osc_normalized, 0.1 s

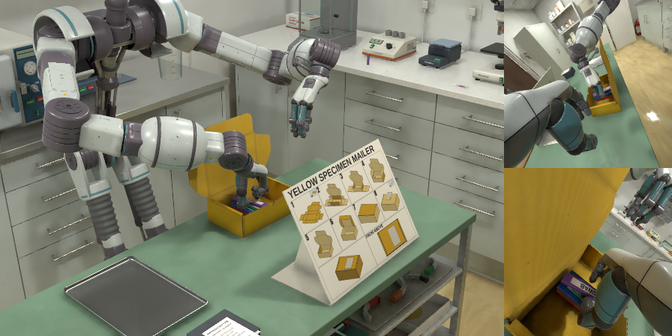R 667 -3 923, 0 0 -100, -14 99 0, 21, tips 24 29 133, 25 87 135, 9 54 92. L 652 246 1083, 3 -8 -100, -32 94 -9, 44, tips 21 -26 153, 30 -90 155, 6 -90 154. Base. Camera 1962 -1328 1905, -63 65 -42, 72 69 -2

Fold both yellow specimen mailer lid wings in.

[0.010, -0.002, 0.070, 0.000, 0.000, 0.000, 0.62, 0.000, 0.000, 0.000, 0.000, 0.000, 0.000, 0.000, 0.000, 0.000, 0.000, 0.000, 0.000, 0.000, 0.000, 0.000, 0.26, 0.000, 0.000, 0.000, 0.000, 0.000, 0.000, 0.000, 0.000, 0.000, 0.000, 0.000, 0.000]
